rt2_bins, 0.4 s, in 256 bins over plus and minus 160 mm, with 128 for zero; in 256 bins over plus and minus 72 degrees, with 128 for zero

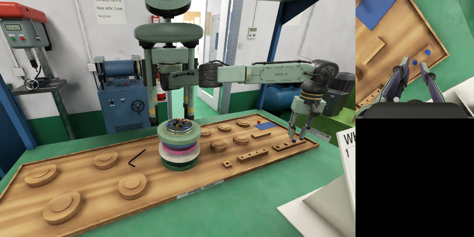R 656 491 63, 0 0 -100, 40 92 0, 27. Base. Camera 1175 -23 418, -89 6 -45, 7 100 -1

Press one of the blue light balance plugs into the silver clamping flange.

0 129 129 117 128 128 128 198 128 128 128
